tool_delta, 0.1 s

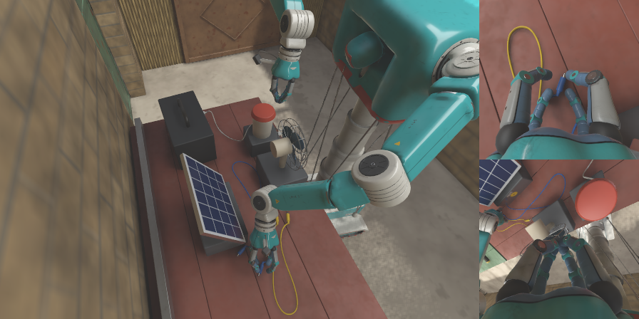R 119 544 639, -12 97 -22, 84 22 49, 0, tips 0 -4 123, 6 0 123, 0 4 123, -6 0 124. L 62 814 210, -3 79 -62, -74 -44 -51, 32, tips 0 23 123, 23 0 123, 0 -23 123, -23 0 123. Base. Camera 848, -1 80 60, 100 1 0

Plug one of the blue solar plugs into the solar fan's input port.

R500500499t500530474i461500459m500461459r540500458 L505505482498497505499t500499500i499500500m500501500r501500500 B500500500
